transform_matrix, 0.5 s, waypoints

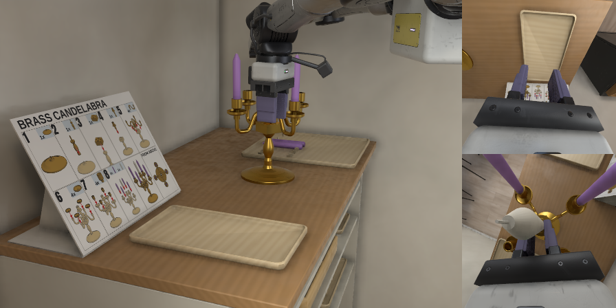R 397 -231 1180, -13 63 -76, 98 20 0, 20. L 400 227 1132, 1 0 -100, 44 90 0, 38. Base. Camera 431 1236 1321, 5 -96 -26, -100 -5 1
right matrix: -0.151 0.979 -0.134 0.397 0.749 0.202 0.631 -0.231 0.645 -0.005 -0.764 1.180; gripper: 0.020
left matrix: -0.899 0.437 0.011 0.400 0.437 0.899 -0.001 0.227 -0.011 0.004 -1.000 1.132; gripper: 0.038
base: 0.000 0.000 0.000

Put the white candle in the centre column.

right matrix: -0.151 0.979 -0.135 0.398 0.747 0.202 0.634 -0.231 0.648 -0.005 -0.762 1.176; gripper: 0.031
